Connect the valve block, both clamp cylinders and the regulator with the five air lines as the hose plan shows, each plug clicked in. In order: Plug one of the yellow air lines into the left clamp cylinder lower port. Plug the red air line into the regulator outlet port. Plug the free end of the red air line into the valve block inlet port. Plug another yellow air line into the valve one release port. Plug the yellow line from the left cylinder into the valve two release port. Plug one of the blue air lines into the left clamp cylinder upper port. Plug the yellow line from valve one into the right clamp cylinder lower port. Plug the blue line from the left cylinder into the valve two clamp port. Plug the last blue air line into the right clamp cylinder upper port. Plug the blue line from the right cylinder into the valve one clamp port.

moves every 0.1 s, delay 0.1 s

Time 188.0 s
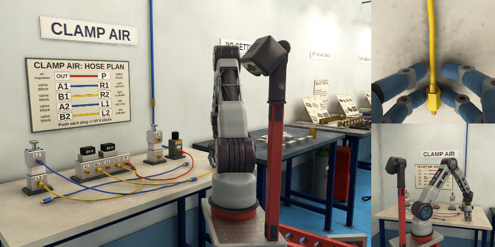C509 R545612630503600504421500561014t518487646i518517646m482516647r482484647e543479565

Rt500504500i500496500
Rt500504500i500496500
Rt500505500i500496500m500501500r500501500
Rt500505500i500496500
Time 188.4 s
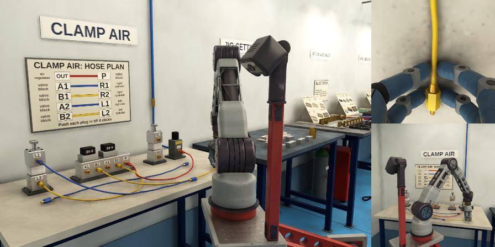C509 R545612630503600503421500561005t518491647i518512646m482516646r482483647e543479565

Rt500505500i500495500
Rt500506500i500494500
Rt500505499i500493499
Rt500510495i500487494m500490497r500512496
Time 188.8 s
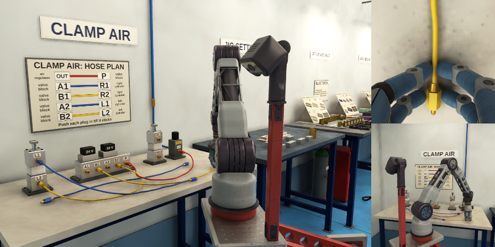C509 R546611630503600503420500561003t518493648i518512648m482517646r482484647e543479564

Rt500524486i500468481m500471486r500530485
Rt501534476i500454466m500457472r500543471
Rt501537473i500452461m500455468r500544467
Ri500452462
